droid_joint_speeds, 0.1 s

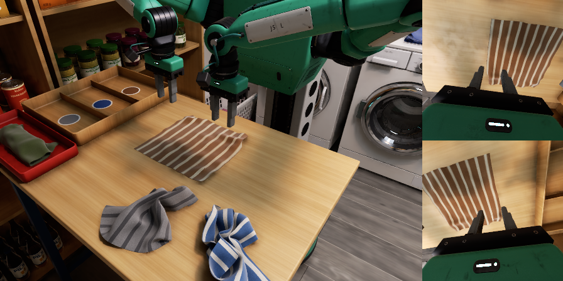R joints 119 34 -111 120 -71 76 -101, 464 -110 128, 0 0 -100, 0 -100 0, 41. L joints 125 31 -117 120 113 -70 78, 462 101 132, 1 0 -100, 1 -100 0, 40. Torso joints 554. Base. Camera 995 529 551, -61 -54 -58, -66 75 -1

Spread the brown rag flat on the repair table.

[-0.20, -0.13, -0.08, -0.33, -0.14, -0.07, -0.27, 0.61, -0.16, -0.14, -0.14, -0.32, -0.09, 0.11, -0.10, 0.61, 0.003, 0.000, 0.000, 0.00]
